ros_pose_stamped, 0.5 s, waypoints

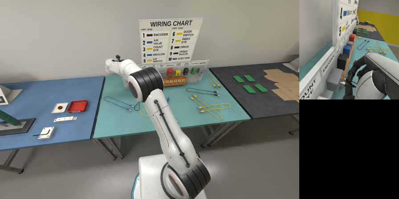R 774 149 990, 43 -4 -90, -9 -100 0, 0, tips 24 51 154, 30 79 157, 9 64 89, -14 61 80, -31 59 72. Base. Head -8 49. Camera 19 147 1594, 65 -9 -75, -14 -99 0
pose: {position: {x: 0.7740, y: 0.1488, z: 0.9897}, orientation: {x: 0.974, y: -0.044, z: 0.222, w: 0.009}}
gripper: {position: 0.0000}
thumb: {thumb_x: 0.0237, thumb_y: 0.0515, thumb_z: 0.1541}
index: {index_x: 0.0299, index_y: 0.0792, index_z: 0.1569}
middle: {middle_x: 0.0093, middle_y: 0.0636, middle_z: 0.0893}
ring: {ring_x: -0.0140, ring_y: 0.0606, ring_z: 0.0796}
little: {little_x: -0.0310, little_y: 0.0590, little_z: 0.0724}
base: {forward: 0.0000, left: 0.0000, turn_left: 0.000}
head: {pan: -0.135, tilt: 0.849}

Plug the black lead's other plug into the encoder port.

pose: {position: {x: 0.7797, y: 0.1494, z: 0.9899}, orientation: {x: 0.974, y: -0.040, z: 0.222, w: 0.009}}
thumb: {thumb_x: 0.0289, thumb_y: 0.0685, thumb_z: 0.1461}
index: {index_x: 0.0295, index_y: 0.0625, index_z: 0.1469}
middle: {middle_x: 0.0093, middle_y: 0.0637, middle_z: 0.0892}
ring: {ring_x: -0.0142, ring_y: 0.0609, ring_z: 0.0791}
little: {little_x: -0.0306, little_y: 0.0590, little_z: 0.0725}
head: {pan: -0.133, tilt: 0.849}
